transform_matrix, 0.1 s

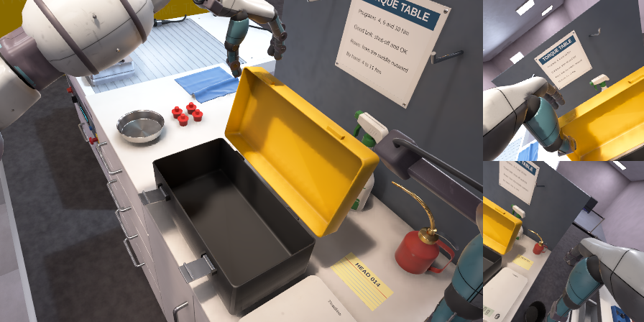R 593 98 420, 0 0 -100, 100 0 0, 119, tips 21 -13 152, 30 130 154, 6 130 155. L 732 662 387, 20 0 -98, -98 0 -20, 81, tips 22 -8 153, 30 -110 155, 6 -109 154. Camera 310 100 736, 43 60 -68, 84 -54 6
right matrix: 0.001 1.000 0.001 0.593 1.000 -0.001 -0.001 0.098 -0.001 0.001 -1.000 0.420; gripper: 0.119; thumb: 0.021 -0.013 0.152; index: 0.030 0.130 0.154; middle: 0.006 0.130 0.155
left matrix: -0.005 -0.980 0.200 0.732 -1.000 0.005 -0.002 0.662 0.001 -0.200 -0.980 0.387; gripper: 0.081; thumb: 0.022 -0.008 0.153; index: 0.030 -0.110 0.155; middle: 0.006 -0.109 0.154

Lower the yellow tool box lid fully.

right matrix: 0.000 1.000 0.001 0.593 1.000 0.000 0.000 0.099 0.000 0.001 -1.000 0.421
left matrix: -0.005 -0.967 0.254 0.764 -1.000 0.005 0.000 0.663 -0.001 -0.254 -0.967 0.379; gripper: 0.080; index: 0.030 -0.111 0.155; middle: 0.006 -0.108 0.154
